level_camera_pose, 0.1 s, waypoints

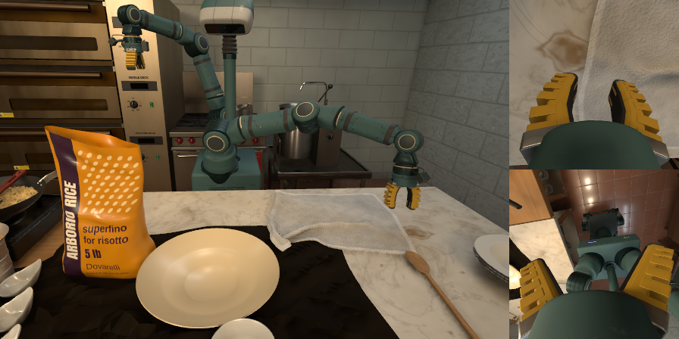R -482 42 1220, 0 100 0, -8 0 100, 87. L 461 409 774, -2 98 -19, -100 0 10, 41. Camera 490, 1 36 93, 100 -2 0
R379510555500600500492500600087 L615602444498598481400500510041

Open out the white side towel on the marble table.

L617615447499598481400500510040
